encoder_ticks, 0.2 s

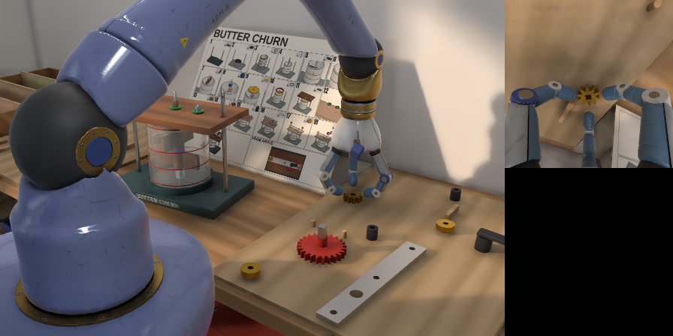R joints 4 51 3 81 -3 48 -91, 608 -22 24, 0 0 -100, -1 100 0, 43, tips 0 -29 132, 25 15 132, -26 15 133. Torso joints 584. Base. Camera -228 -477 475, 71 59 -39, 64 -77 -1
2096,2630,2084,2974,2009,2589,1018,43,0,-29,132,25,15,132,-26,15,133,584,0,0,2048

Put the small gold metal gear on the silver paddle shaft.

2096,2643,2084,2975,2008,2574,1019,42,0,-29,132,25,15,132,-25,14,133,584,0,0,2048
